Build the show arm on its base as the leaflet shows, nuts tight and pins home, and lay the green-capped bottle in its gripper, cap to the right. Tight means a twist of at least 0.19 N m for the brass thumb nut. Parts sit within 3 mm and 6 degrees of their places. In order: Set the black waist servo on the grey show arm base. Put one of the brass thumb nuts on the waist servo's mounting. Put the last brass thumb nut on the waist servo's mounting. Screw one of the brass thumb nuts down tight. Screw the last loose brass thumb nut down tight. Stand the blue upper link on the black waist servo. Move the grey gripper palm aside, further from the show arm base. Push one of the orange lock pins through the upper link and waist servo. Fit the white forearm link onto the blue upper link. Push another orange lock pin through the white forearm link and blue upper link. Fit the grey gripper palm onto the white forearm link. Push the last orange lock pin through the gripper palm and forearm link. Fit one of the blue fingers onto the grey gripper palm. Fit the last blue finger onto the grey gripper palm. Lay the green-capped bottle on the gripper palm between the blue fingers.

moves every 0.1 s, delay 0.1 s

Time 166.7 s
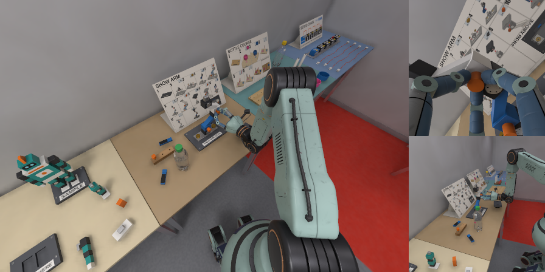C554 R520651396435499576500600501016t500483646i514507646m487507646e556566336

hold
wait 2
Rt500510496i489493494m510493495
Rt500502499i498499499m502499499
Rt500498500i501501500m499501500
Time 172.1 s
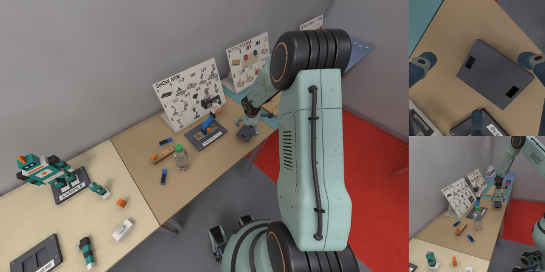C554 R564670390521594528443535425112t500436647i556532647m445532647e549540322

R503520505
R504517505
R503514504
R502510503
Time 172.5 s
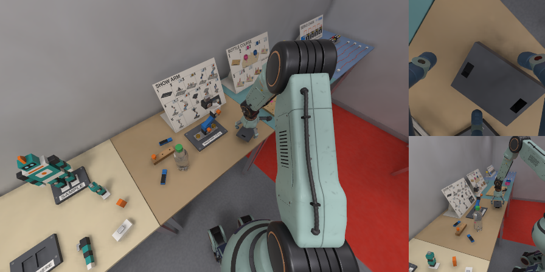C555 R565677392521594527443534425112t500436647i556532647m445532647e549546326

R501505501
hold
R500500500
hold
Ri491495500m508495500
Ri483490501m516490501
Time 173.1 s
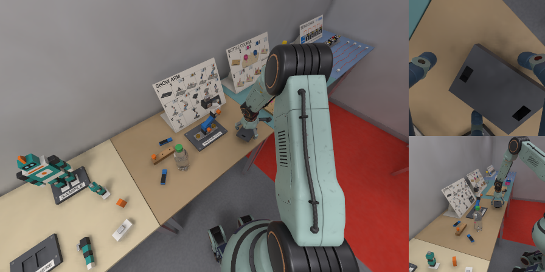C554 R566680393521594527444534425112t500436647i556532647m445532647e550549328

Ri484490500m516491500
Ri487493500
Ri482492498m515494498
Rm516494498
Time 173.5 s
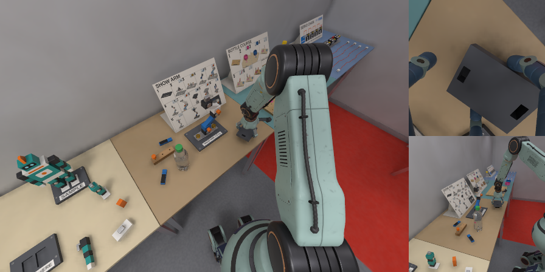C554 R566680393521594527444534425096t500436647i546524647m454524647e550549328

Ri483495498m516495498
Ri484498498m517497498
hold
hold
R500485502
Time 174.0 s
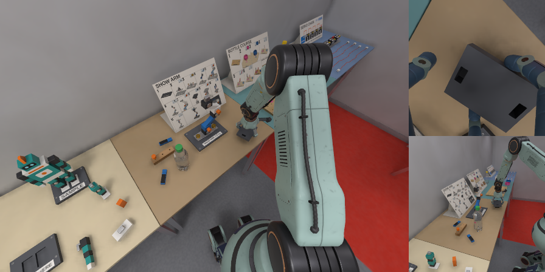C554 R566680393521594527443534425094t500436647i544521647m454522647e550549328

R501470505502499500500
R501460511505498498500
R498457519508496497500
R490460529511493498500
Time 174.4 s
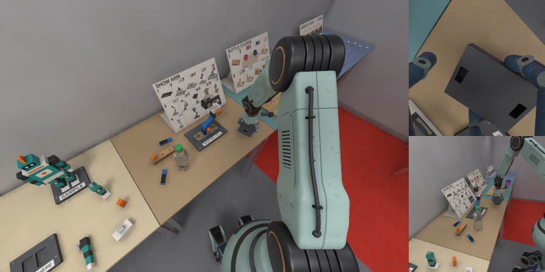C554 R566669395521593531445537425094t500436647i545521647m454522647e550542324

R482466535512490500500
R475470536512489502500
R471470535513488504500
R470470531513487504500
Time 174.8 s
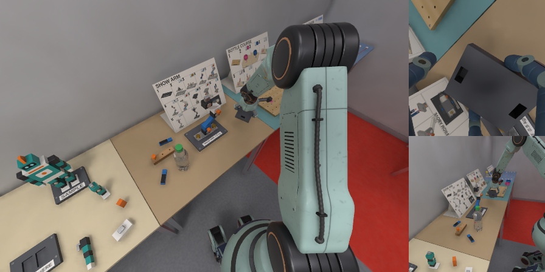C555 R558654410516586548455550426094t500436647i545521647m454522647e548537319

R469469529512486503500
R468467528512487503500
R468465526512487503500
R469464523512487502500
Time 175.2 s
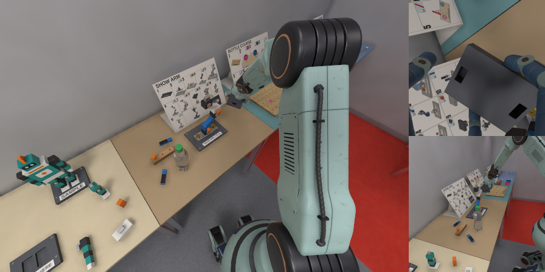C554 R544640423501576565466562429094t500436647i545521647m454522647e546535317

R469463522512487503500
R469461520513488503500
R469461517513488503500
R468460515513489503500
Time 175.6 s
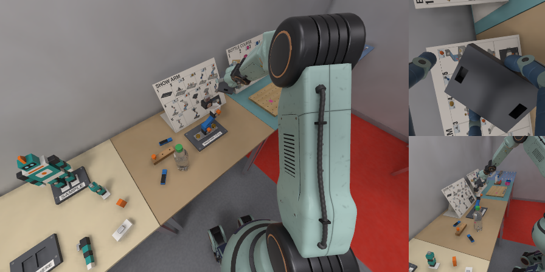C554 R532626432488565575476572435094t500436647i545521647m454522647e544533315

R467460512512489503500
R465461508511488503500
R463463503509486504500
R460467496506484505500
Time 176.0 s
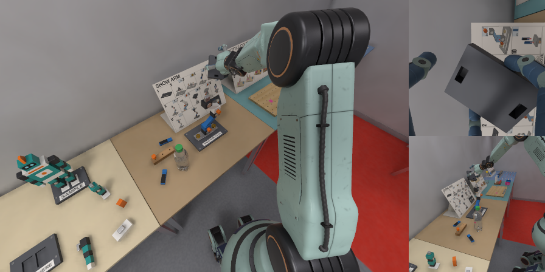C554 R515606438470547583484583446094t500436647i545521647m454522647e542531313

R458471490504483504500
R457477483500481502500
R458482477496480501500
R459487469493479498500
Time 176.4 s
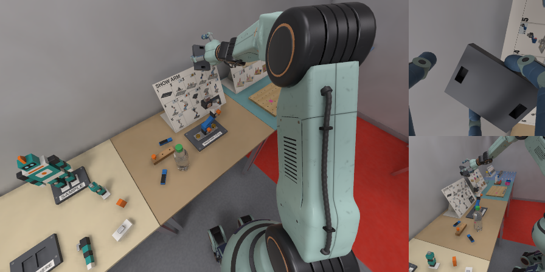C554 R496593434448541575493585448094t500436647i545521647m454522647e541528310

R465492464490479494500
R474498457486479489500
R486503454484482484500
R502506457483486478500
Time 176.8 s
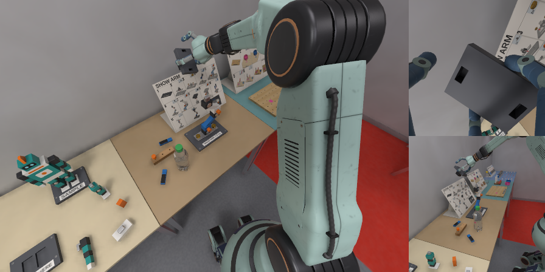C554 R480590417432555549518577438094t500436647i545521647m454522647e539526306

R516506462484491474500
R531505471487497471500
R540505478490500469500
R539515488494503473500
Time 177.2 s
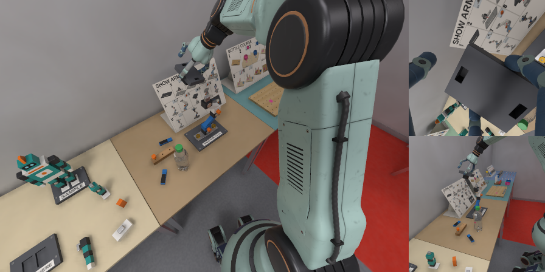C554 R484593401448581527547554430094t500436647i545521647m454522647e538522302

R532525496498504480500
R518528499499502489500
R507524499499501495500
R501514499
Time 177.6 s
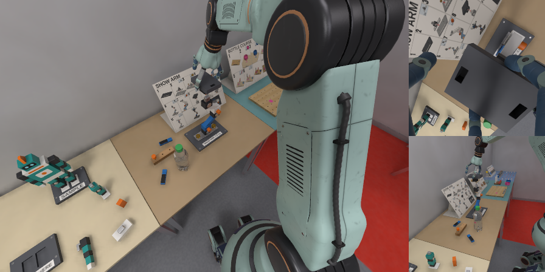C554 R500602397480595522558530425094t500436647i545521647m454522647e537522301

hold
R500500500
hold
R501500500
R501502500
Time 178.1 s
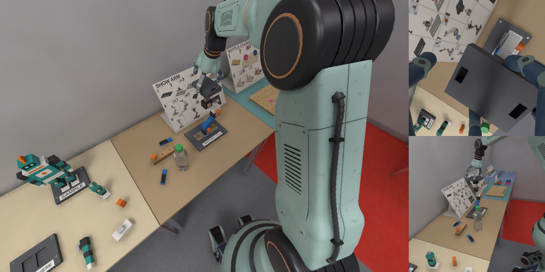C554 R501606397481596522558529424094t500436647i545521647m454522647e536523302

R501504500
R501505499501500501500
R500505499
R500505499
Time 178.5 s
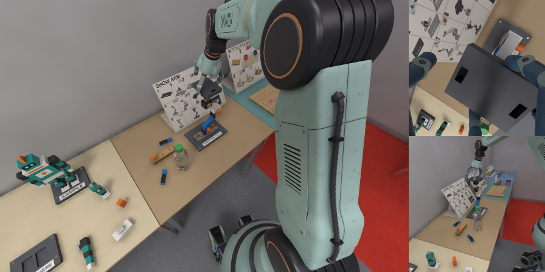C555 R501607397481595523558530424094t500436647i545521647m454522647e536523302

R500506500
R500506501
R500505500
R500505500
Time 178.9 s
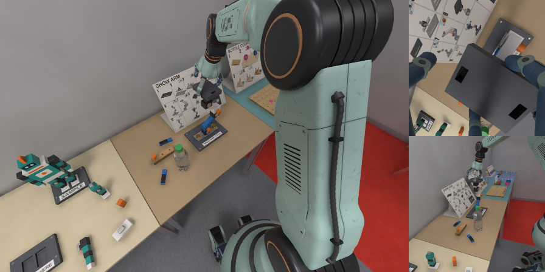C554 R501610397480595523558530424094t500436647i545521647m454522647e536523303

R500505500
R501505500
R501504500
R500504500
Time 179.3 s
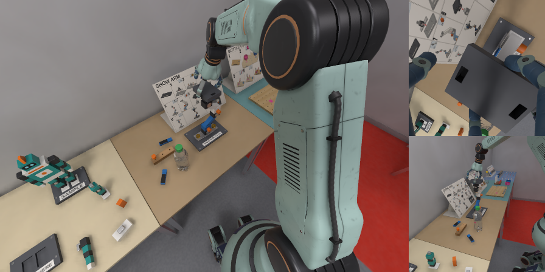C554 R501612397480595523558530424094t500436647i545521647m454522647e536524303

R500505500
R500505500
R501505500
R501504501
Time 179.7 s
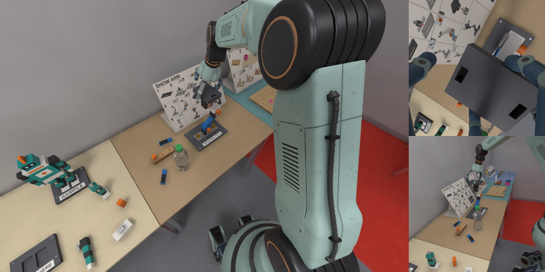C554 R501614397481595523558530424094t500436647i545521647m454522647e536524304

R500505501
R500506501
R500499500
hold
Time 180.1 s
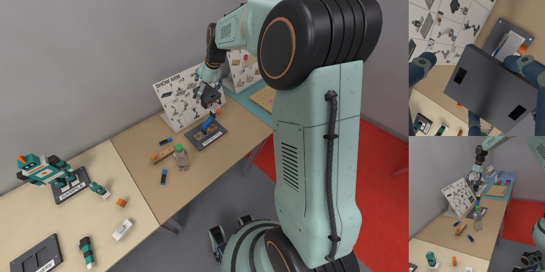C554 R501615397481595523558530424093t500436647i544520647m453522647e536525305

R500500501
hold
hold
hold
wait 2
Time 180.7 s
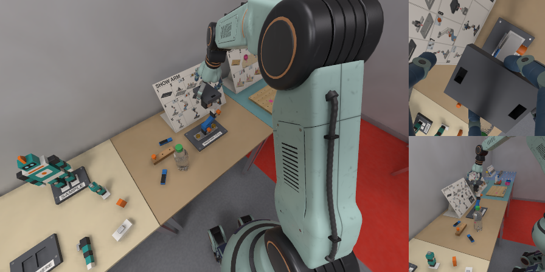C554 R501615397481595523558530424094t500436647i544521647m453522647e536525304

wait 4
Ri514508500m488507500
Ri518510498m484510498
Ri518510498m482510497
R500501500i510507498m492506498
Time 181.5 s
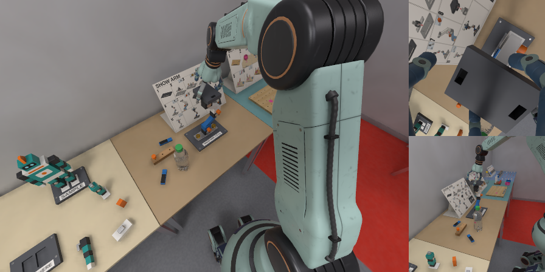C554 R501615397481595523558530424107t500436647i553526647m446527647e536525304

Ri499502500m502501501
Ri494500501m507499502
hold
Ri496500501m504500501
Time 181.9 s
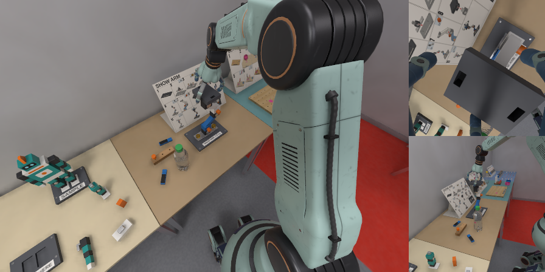C554 R501615397481595523558530424118t500436647i560532646m439532646e536525304

Rm502500500
hold
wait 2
R501489499
R502478497
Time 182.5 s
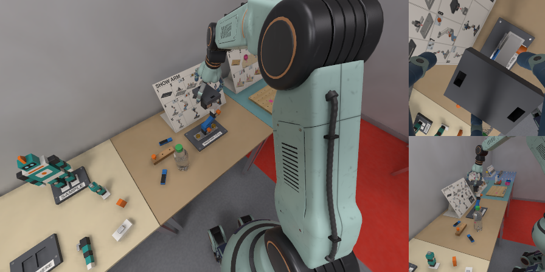C554 R501615397481595523558530424111t500436647i555532647m445531647e536525304

R503474496
R502477497
R501487499
hold
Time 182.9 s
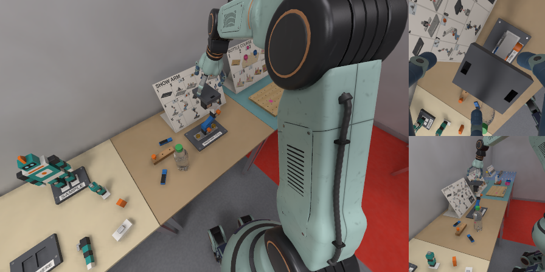C554 R502605396480595523558530424111t500436647i555532647m445531647e537522301

hold
hold
R492494497499498500500t500505500i495497500m505498500
R481489493497495500500t500511500i490494500m510495500
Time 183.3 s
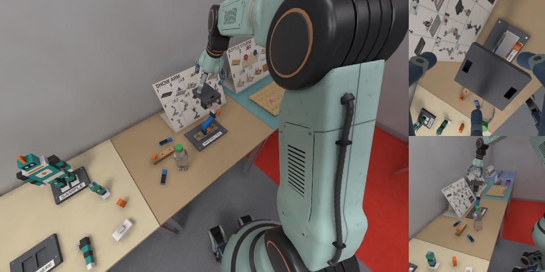C554 R502604396481595523558530424111t500436647i555532647m445531647e537522301

R466494488495492499500t500510500i490494500m510494500
R455503485494490498500t500508500i490494500m510494500
R449508482493489498500i490494500m510494500
R450510481493489498500t500504500i490494500m510494500
